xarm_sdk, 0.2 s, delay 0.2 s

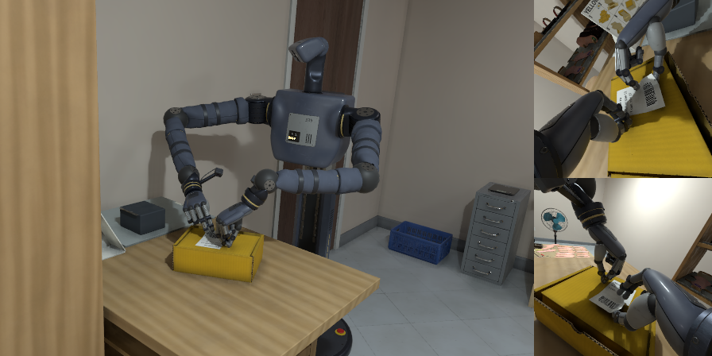R 588 -86 108, 10 53 -84, 83 43 37, 28, tips 15 24 124, 24 67 125, 7 67 125, -10 40 66, -22 39 59. L 623 8 98, -2 2 -100, -60 80 3, 0, tips 16 -45 123, 24 -48 125, 7 -48 124, -10 -43 56, -22 -42 51. Base. Camera 1723 668 661, -86 -43 -27, -46 88 7
right.set_servo_cartesian([588.3, -85.7, 107.8, 156.4, -23.2, 127.0])
right.set_gripper_position(249)
right.move_thumb(14.8, 23.9, 124.2)
right.move_index(23.9, 67.1, 125.3)
right.move_middle(6.6, 66.9, 125.2)
right.move_ring(-9.6, 39.8, 65.9)
right.move_little(-21.5, 39.0, 59.4)
left.set_servo_cartesian([623.2, 8.3, 98.2, 178.4, 0.0, -143.3])
left.set_gripper_position(0)
left.move_thumb(15.7, -45.3, 122.8)
left.move_index(24.4, -48.5, 124.6)
left.move_middle(6.6, -47.9, 123.9)
left.move_ring(-10.0, -43.0, 55.9)
left.move_little(-21.9, -41.7, 50.9)
base.move(0.0, 0.0, 0.0)

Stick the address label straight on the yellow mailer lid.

right.set_servo_cartesian([591.7, -87.7, 104.9, 159.1, -23.6, 123.0])
right.set_gripper_position(226)
right.move_thumb(13.9, 26.4, 124.0)
right.move_index(23.9, 67.6, 125.5)
right.move_middle(6.7, 66.3, 124.6)
right.move_ring(-9.6, 39.8, 66.0)
right.move_little(-21.2, 38.8, 59.1)
left.set_servo_cartesian([622.7, 9.6, 91.2, 177.9, -0.1, -143.5])
left.move_thumb(17.5, -63.1, 114.2)
left.move_index(20.9, -39.7, 120.6)
left.move_middle(5.2, -39.9, 119.1)
left.move_ring(-10.4, -42.6, 55.9)
left.move_little(-21.5, -41.7, 50.9)
